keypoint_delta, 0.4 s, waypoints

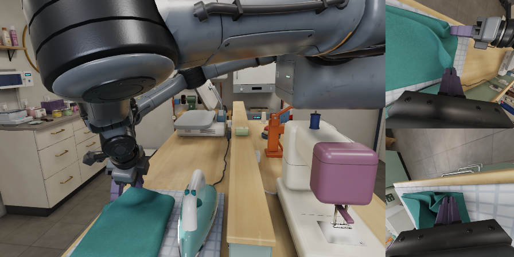R -265 407 701, -8 88 -46, 15 47 87, 3. L -165 307 611, 0 81 58, 17 -57 80, 2. Base. Camera 452, -1 25 97, 100 3 0

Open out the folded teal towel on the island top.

R498425479508527556507514552 L500496499499502497501496504 B500500500
